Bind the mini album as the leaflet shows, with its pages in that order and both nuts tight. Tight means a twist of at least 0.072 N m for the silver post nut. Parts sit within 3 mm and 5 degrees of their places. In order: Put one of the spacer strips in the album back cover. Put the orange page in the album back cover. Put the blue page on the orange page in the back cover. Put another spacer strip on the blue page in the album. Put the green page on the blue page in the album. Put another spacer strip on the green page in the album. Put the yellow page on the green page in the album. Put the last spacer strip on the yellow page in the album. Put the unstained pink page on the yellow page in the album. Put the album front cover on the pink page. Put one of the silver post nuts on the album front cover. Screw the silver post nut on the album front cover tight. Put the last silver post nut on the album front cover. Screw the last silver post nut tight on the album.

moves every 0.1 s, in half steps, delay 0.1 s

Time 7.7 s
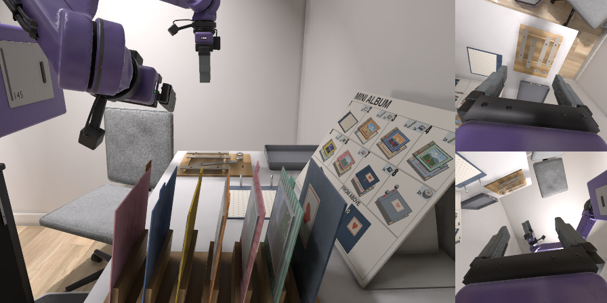C517 R460517383504535594402485510094e404444366 L484517476499600496499504600094e406444500

R498500498 B504500441
B504500434
L500500498 B504500429
B505500424
B505500420
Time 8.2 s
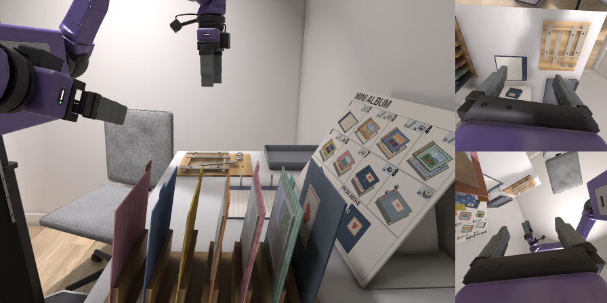C517 R444517357526535590407485532094e386444354 L489517442498600497522504598094e419444483

B505500416
B505500413
B506499411
B506500410
R497500499 B506500409
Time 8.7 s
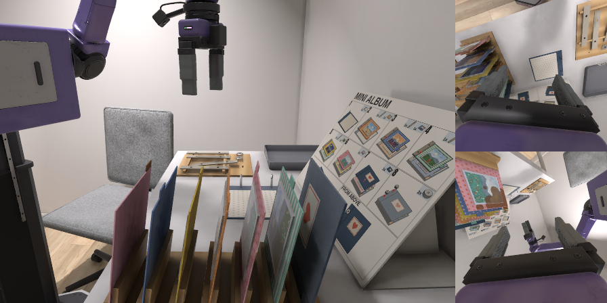C517 R416517330551535578421485559094e359444345 L484517398497600497550504587094e429444458

B506500409
R498498501 L498498501 B506500410
B506500411
B506500413
B505500416
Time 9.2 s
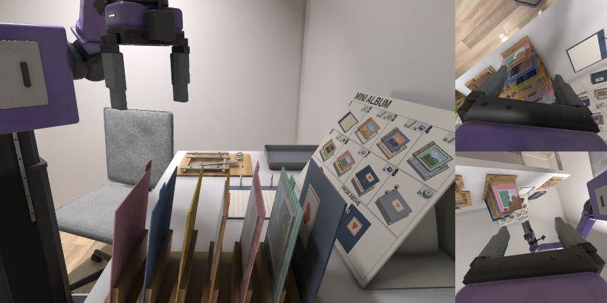C517 R379517313573535559442485580094e329444344 L465517356497600498574503567094e431444431

B505500421
B505500425
B505500430
B504500435
R502500501 L502500501 B504500442
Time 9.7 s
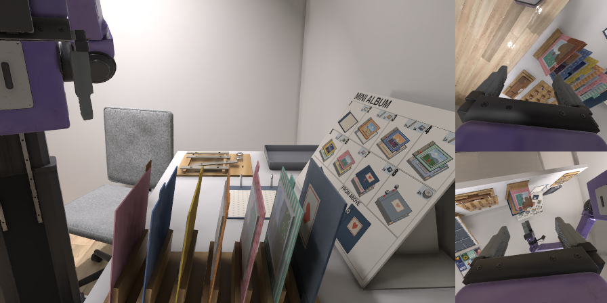C517 R346517308586535538465485592094e306444351 L440517328497600499589503546094e427444408

B504500448
B503500456
B502500463
R503500499 L504500502 B502500471
B502500479
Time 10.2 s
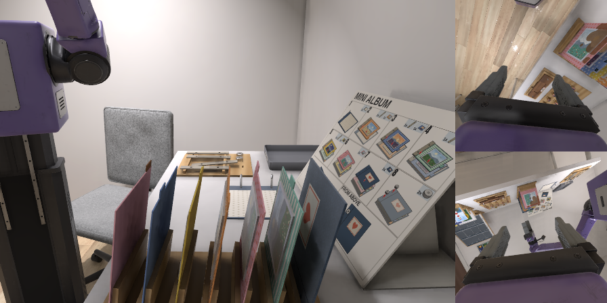C517 R327517309590535525479485597094e294444357 L423517315496600500595503532094e422444396

R504500500 B501500487
L504500502 B501500494
B508500499
B519500501
B533500500
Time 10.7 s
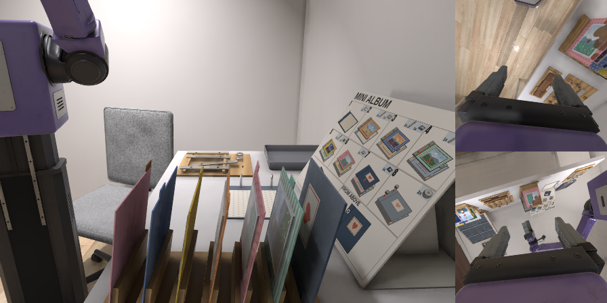C517 R325517307591535523481486597094e293444355 L421516311497600499595504530094e422444392

B545500498
B556500498
B563500498
R501500498 B567500498
B568500498
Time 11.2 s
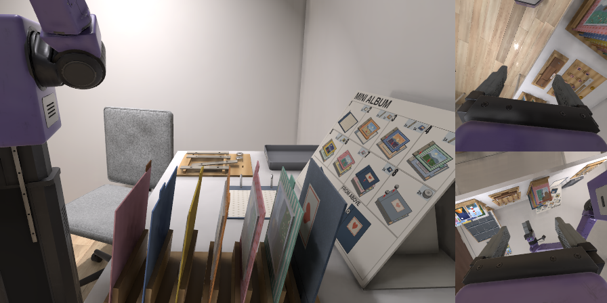C517 R333517279591535523481485597094e301444329 L429517283496600500595504530094e430444365

L500500500 B567500498
B563500499
B555500499
B544500499
B532500499
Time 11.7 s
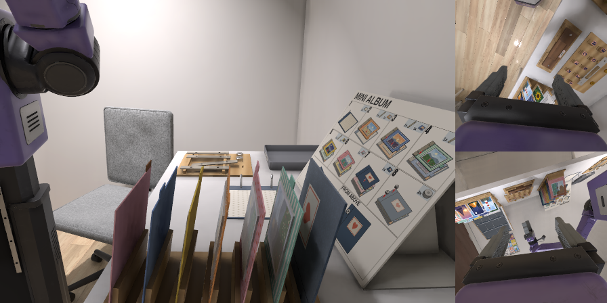C517 R341518250591535523482485597094e309444301 L437518254496600500595504530094e438444336

B519500500
B507500502
R498496506500500500500 B501500508
B500500516
B501500526
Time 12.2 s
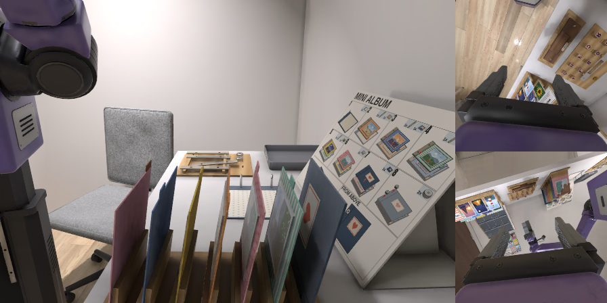C517 R344517246591535524480485597094e312444295 L440517251497600500595503531094e440444333

R505502498 L505502498 B502500534
L505502498 B503500541
R504500500 B503500548
B503500555
L501500503 B504500562
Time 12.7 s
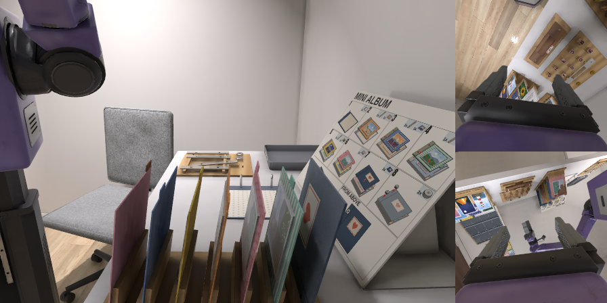C517 R365517242586535537466485593094e325445286 L459517262497600499589503545094e446444342

L503500502 B504500567
R503500499 B505500572
B505500577
R502500501 B506500582
L500500503 B505500586
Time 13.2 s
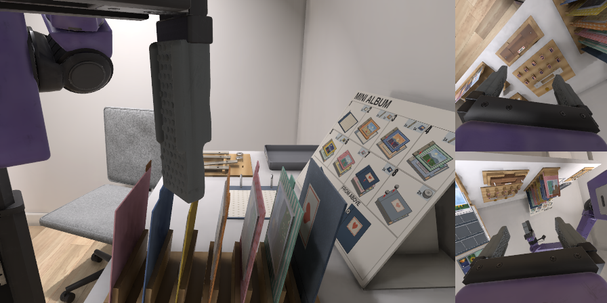C517 R400517243574535558444485581094e351445275 L486517286497600498575503566094e454444361

B505500588
B506500589
R500498503 B506500590
B506500591
B506500590
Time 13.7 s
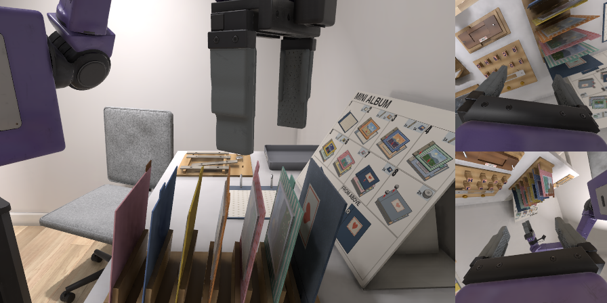C517 R441517257552535578421485560094e384445272 L510518324497600497551504586094e456443385

L499498503 B506500588
B506500586
B505500583
B505500579
B505500574
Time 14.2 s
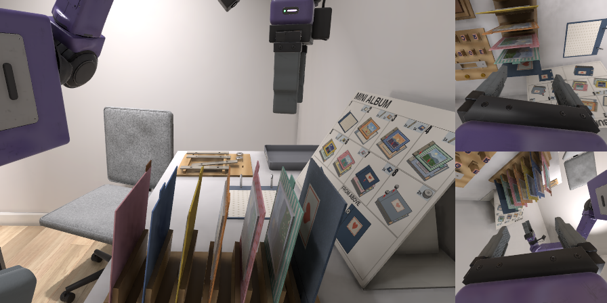C517 R475517280527535590407485534094e416445278 L521517364498600497524504597094e451443407

B505500568
L500500498 B504500562
B504500555
R498500498 B503500548
B503500540
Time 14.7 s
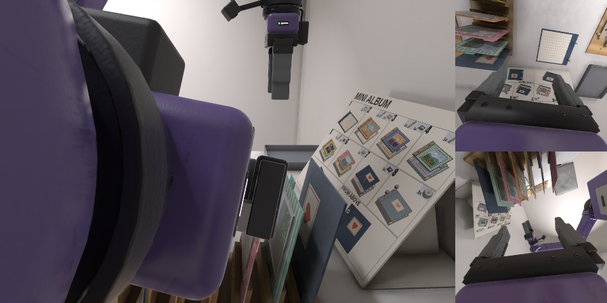C517 R493517303508535593402485514094e436445288 L521517394499600496503504600094e444443422

B502500532
R498500498 L498498498 B502500524
R498500498 L500500496 B501500516
hold
R498498498
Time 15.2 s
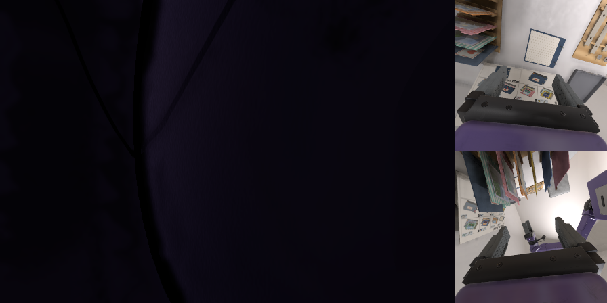C517 R499517312501535594401485507094e443445293 L520517405499600496495504600094e441444426

hold
hold
R500500500
L500500500
hold
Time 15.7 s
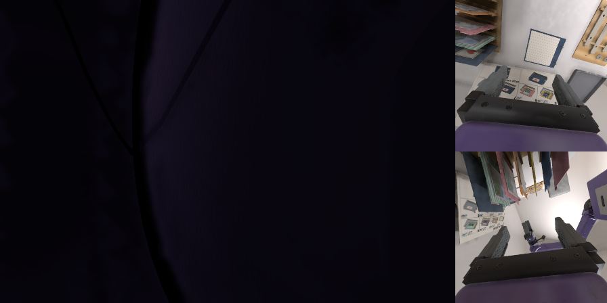C517 R499517311501535594401485507094e443444293 L520517405499600496496504600094e441444426

hold
E505501
E520504
L500500502 E545509
E576515
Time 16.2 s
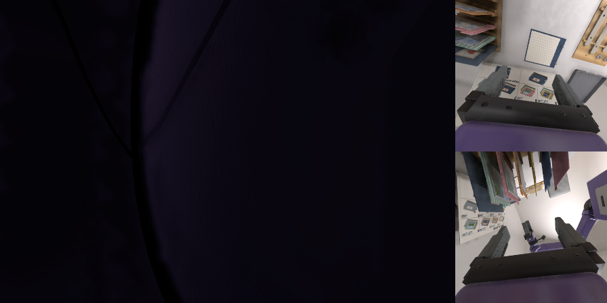C517 R499517311501535594401485507094e443445292 L520517405499600496496504600094e441444426

E606520
E633525
E654529
E669532
E677533
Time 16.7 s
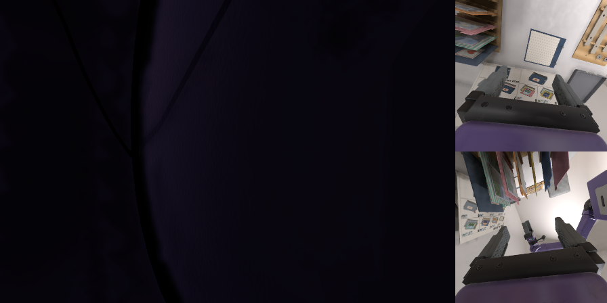C517 R499517311501535594401485507094e443445292 L520517405499600496496504600094e441444426

E677533
E670532
E656530
E636526
E610521
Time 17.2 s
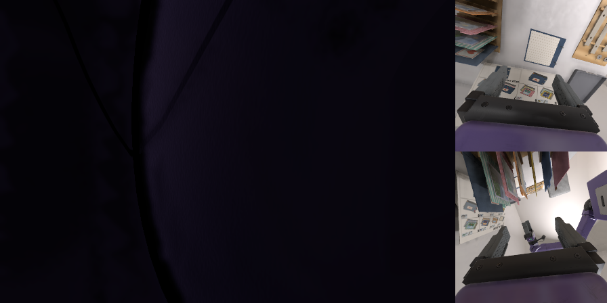C517 R499517311501535594401485507094e443445293 L520517405499600496496504600094e441444426

E579515
hold
hold
hold
hold
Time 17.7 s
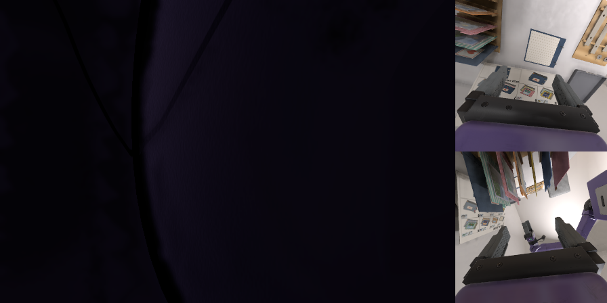C517 R499517311501535594401485507094e443445293 L520517405499600496496504600094e441444426

hold
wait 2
R500510504500500500492 L494506508
R500522509500500500478 L487512520500500500494
R500538515 L476524540
R501548518500498500485 L468532558500502500494
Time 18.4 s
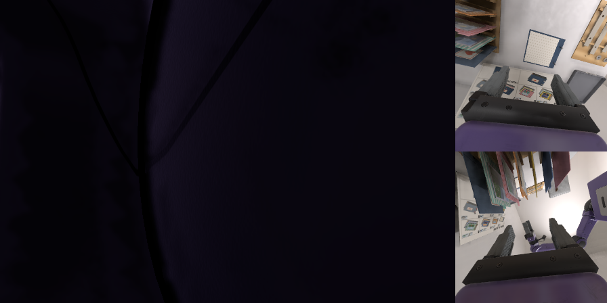C517 R499520312501535594401485507072e445446293 L518519407499600496496503600088e439442428

R501556522 L460540572
R503560523500498500485 L454544580500504500495
R503562523 L449546585
R501562522500500500486 L449546587500502500494
R498560523 L449546585500502500500
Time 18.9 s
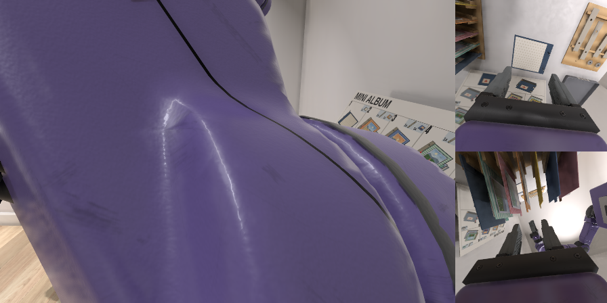C517 R499533317500535594401485505028e451452294 L508529424500600496497504600071e433438436

R497556523498500499492 L450546583500502500495
R497548521 L453546582502504501500
R500538515 L452546584502502501494
R500524509500500500500 L452546584502502501500
L452546584500502500495
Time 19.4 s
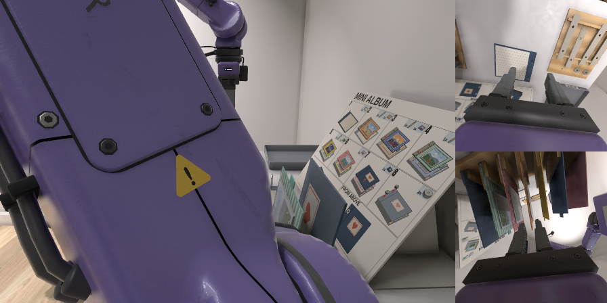C517 R499543321499535594401485505020e456457295 L497539442500600496499504600060e428436446

L452548584
R500500500 L449550585500502500495
L451552581502502501500
L455554576502502501494
L460560570502502501500
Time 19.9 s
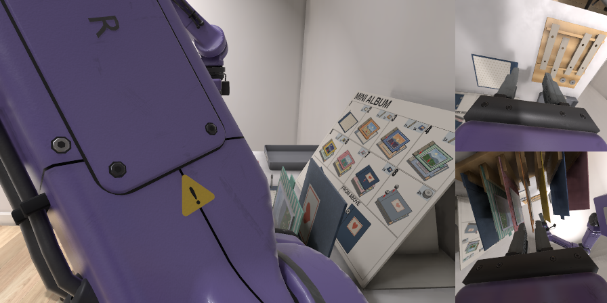C517 R499543321499535594401485505020e456457295 L487549459500600496501504600044e425438455

R500500500 L464566563500502500496
L471574551500502500500
L478578536500502500497
L487580520
L494578508
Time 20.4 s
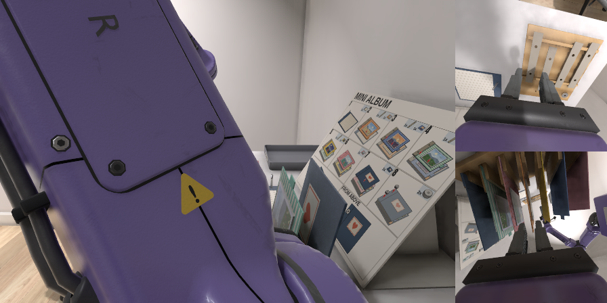C517 R499543321500535594401485505020e456457295 L481565469499600496502504600037e430444463

L499566502
L500550500
L500528500
L498512499500500500503
hold
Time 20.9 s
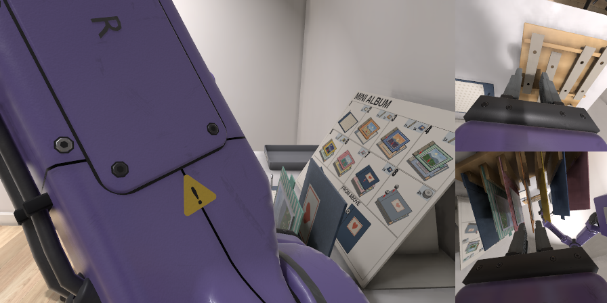C517 R499543321500535594401485505020e456457295 L481575470499600496502504600040e436449464

L501498498500500500496
hold
hold
L500500500
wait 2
R500504511 L499510502
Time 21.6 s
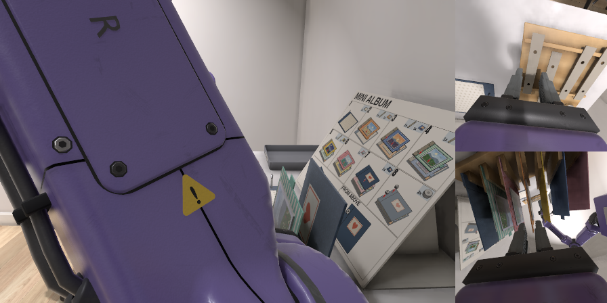C517 R499543321499535594401485505020e456457295 L481575470499600496502504600036e436449464

R499508522 L501520503
R497512536 L501532503
R499512543 L501536503
R497512540 L499536502
R500510535 L499530502
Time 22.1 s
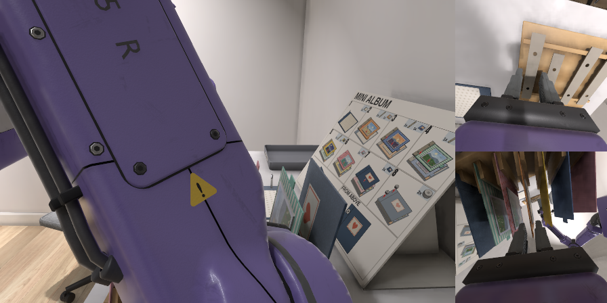C517 R499545328499535594401485505020e457458299 L481581470499600496502504600036e440452465

R499508522
L500508500
L500502500
hold
hold
R500500500500500500480 L500500500500500500464
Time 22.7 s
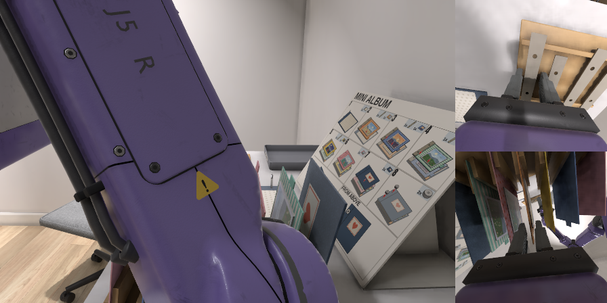C517 R499546330499535594401485505020e458458300 L481584470499600496502504600036e441454465

hold
hold
hold
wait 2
R503488499 L500490500e491494505
R504474500 L500478500
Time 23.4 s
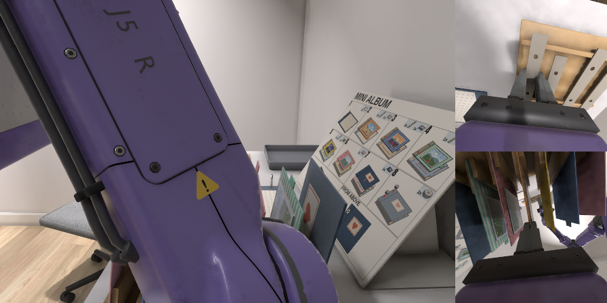C517 R499546331499535594401485505001e458458300 L481584470499600496502504600023e441454465

R507460499 L500468500
R506454501 L502464501
R507446499 L512460499
R508440501 L523460497
R513428501 L543466493
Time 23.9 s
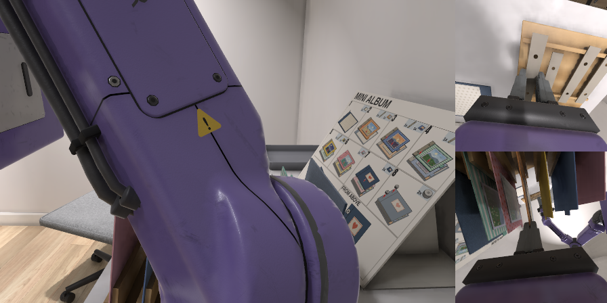C517 R500537330499535594401485505001e453452302 L482577470499600496502504600023e437450465

R518418504 L559474491
R520408504 L571482492
R518404504 L577488494
R516402503 L579490495
R516406503 L577492494
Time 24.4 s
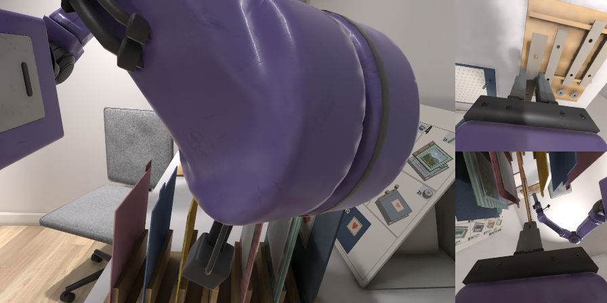C517 R504519331500535594401485505001e445444304 L495572469498600496502504600023e442453463

R514422504 L577490494
R510444502 L577490494
R504470502 L576490492
L572490490
R500496500 L559492491
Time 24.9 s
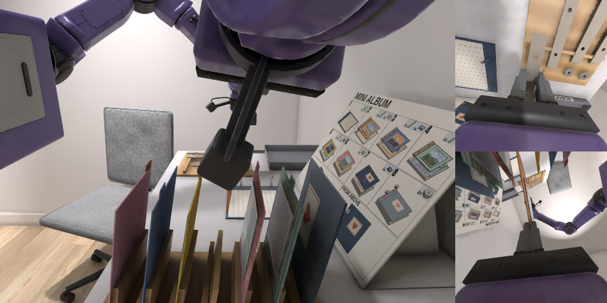C517 R506506332500535594401485505001e441441306 L512570468499600496502504600023e450461460

L545494492
L526496496
hold
hold
hold
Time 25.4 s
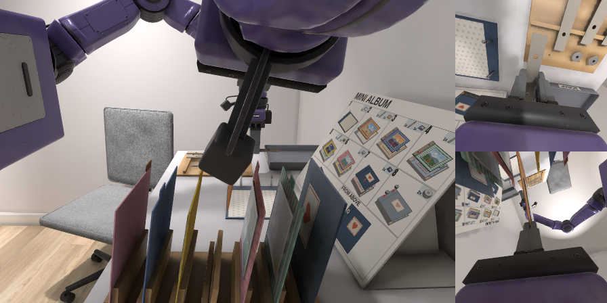C517 R506506332499535594401485505001e441441306 L519569467499600496502504600023e452464459

R501498513
R500496529502502501500
R502490555503502503500
R501486577503504503500
R498484598505506504500
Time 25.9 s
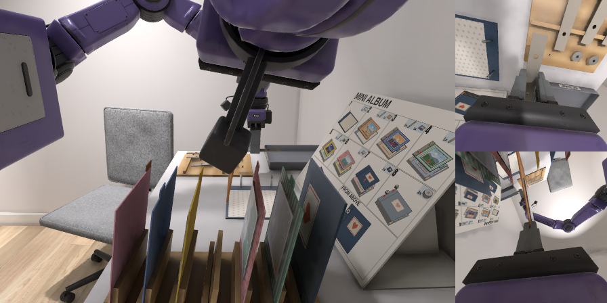C517 R506505339500534594402483506001e440440311 L519569467499600496502504600023e452464459

R498484608505508504500e479496587
R498484615507508505500e475496576
R499482616508510506500e473492551 L500500500
R500484614511514509500e471486522
R502488606514520513500e473486508
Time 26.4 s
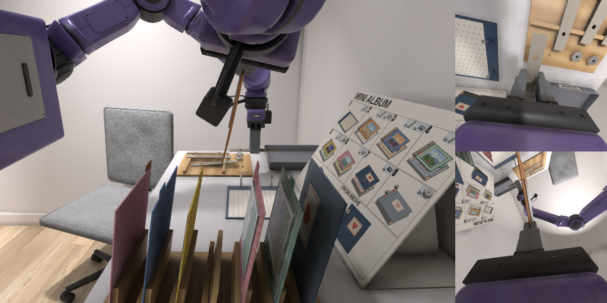C517 R506501363505530595403479512001e435439324 L519569467499600496502504600023e452464459

R502494590517526516500e478488501
R501500572519528517500e482490496
R497504556521530518500e487490490
R498506545521530518500e490490483
R498504539521530518500e493490477
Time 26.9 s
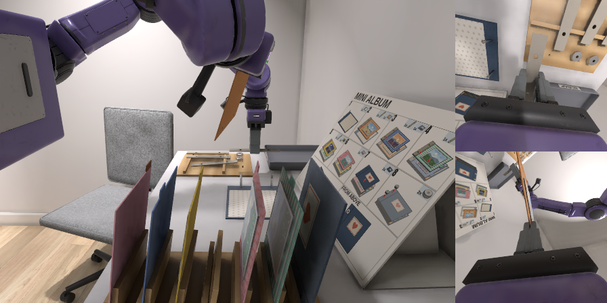C517 R505502379521519596410465527001e432436324 L519569467499600496502504600023e452464459

R497504536521530518500e495492476
R497506536521528518500
R497508536521528518500e500498489
R499510537518528519500e504502491
R499510537518530519500
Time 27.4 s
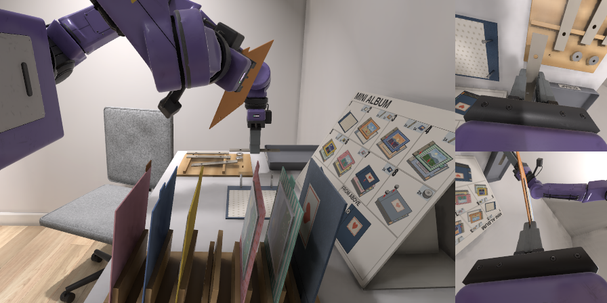C517 R504503388540509591423449538001e431436321 L519569467499600496502504600023e452464459

R499510537518530519500e507504499
R496510538521530518500e512506499
R496510538521528518500
R497512536521528518500e516510509
R498516534521528518500e521514512
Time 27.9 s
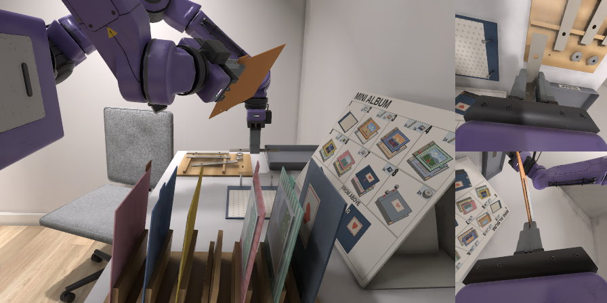C517 R504506396558503582441433545001e433437322 L519569467499600496502504600023e452464459

R497522531521530518500
R499532528521528518500e532524521
R499540526519528517500e540530522
R500550524518528519500
R499558522518530519500e547546532
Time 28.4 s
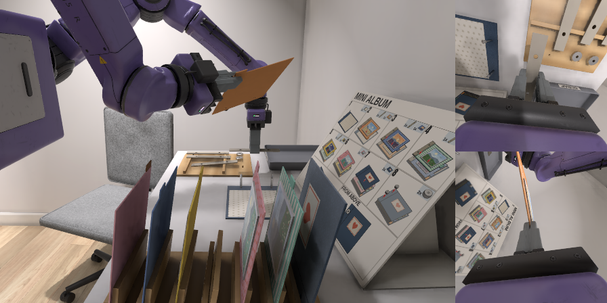C517 R503512403574501568460420545001e440442326 L519569467499600496502504600023e452464459

R497564521521530518500e554556531
R496568520521528518500e561566525
R495568517521528518500e559572524
R495570515521528518500e555576524
R495568515521530518500e552580525
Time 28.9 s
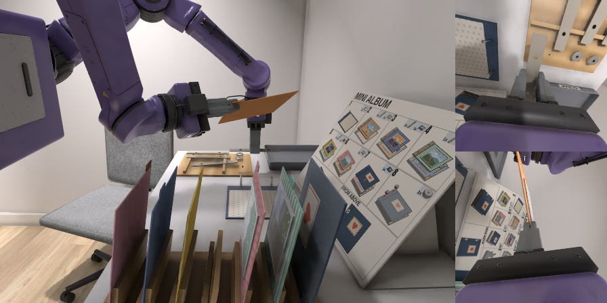C517 R502527407586504551481410538001e452456332 L519569467499600496502504600023e452464459

R495568515519528517500e547582523
R496564514517526516500e541582520
R495560511517524516500e535580515
R496548509514520513500e527566512
R498534505511514509500
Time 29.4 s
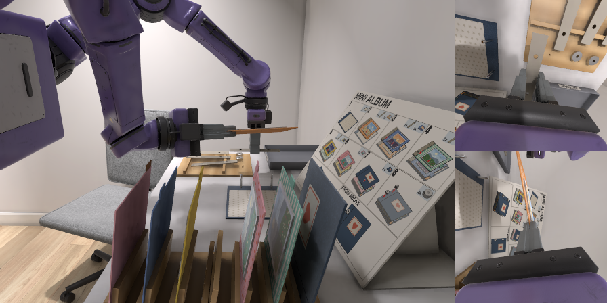C517 R501540410594510534500404528001e461473337 L519569467499600496502504600023e452464459

R498518504
R499508502e504514500
R499502502500500500500
R500500500
hold
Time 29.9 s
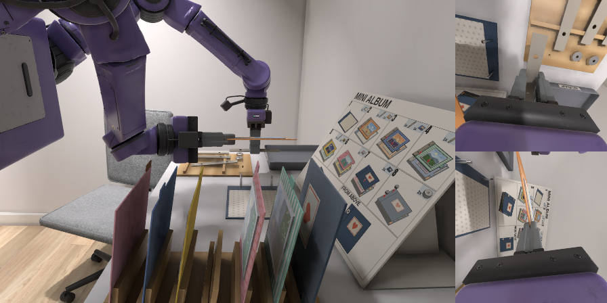C517 R501542411594511531503404526001e462477337 L519569467499600496502504600023e452464459

hold
R501498498 L501500498 B500500502
R501498494500502500500 L504500495 B500500505
R501500492 L506500492 B500500509
R502500490500504500500 L508500488500502500500 B500500512
R504500486 L509500484 B500500515
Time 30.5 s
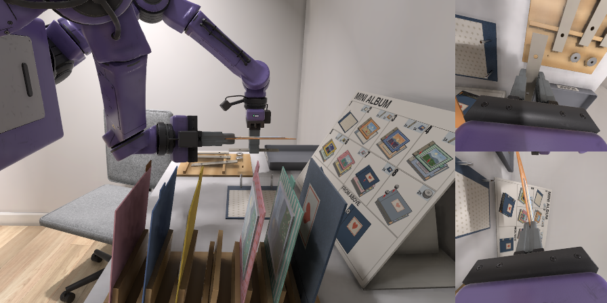C517 R501542412594511532502404526001e463476339 L518569468499600496501504600023e451464460

R507498481500504500500 L514498480500504500500 B500500518
R508500475500506500500 L517498473500506500500 B500500520
R511498470500508500500 L523500467500508500500 B500500522
R511500465501508498500 L527500460501508498500 B500500523
R513500462501510498500 L530500457501508498500 B500500524
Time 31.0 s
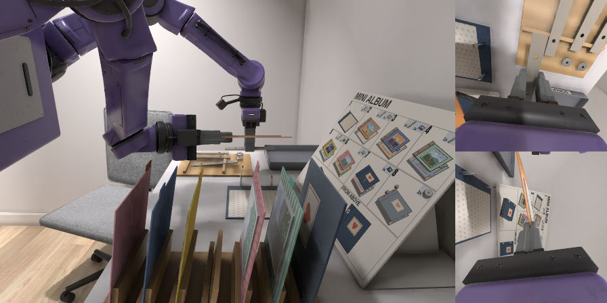C517 R500542416593511534502404526001e465475343 L515569472499600496498504600023e447466462

R513500459500510500500 L533500452500510500500 B500500524
R513498457500510500500 L534500448500510500500 B500500524
R515498455500510500500 L535500449500510500500 B500500523
R514500455500510500500 L534500448500510500500 B500500522
R515500455500512500500 L536498452500510500500 B500500520
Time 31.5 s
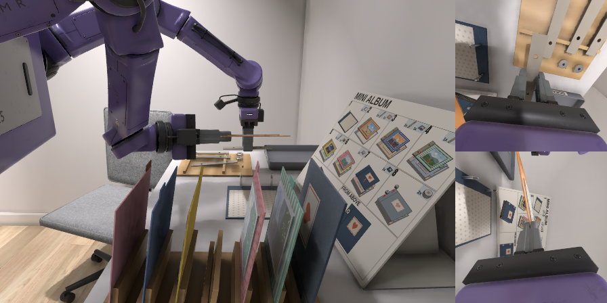C517 R499542417593511535501404526001e468473347 L514569473499600497497503600023e444470461

R513500458500510500500 L534500453500510500500 B500500517
R514500461501510498500 L533498455499510497500 B500500514
R513500465501508498500 L529500459498508499500 B500500511
R511500468500508500500 L526498464498508499500 B500500508
R509498474500506500500 L518500471500506500500 B500500505
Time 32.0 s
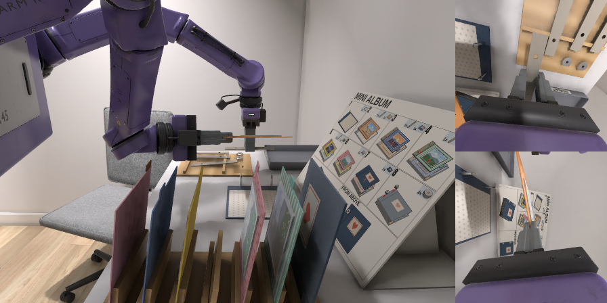C517 R500543415594511534502404526001e470471349 L516569471499600496499504600023e444474460

R507498480500506500500 L515500476
R505498484 L511500481500504500500
R502500487 L511500486
R502500491500502500500 L507500490500502500500
hold
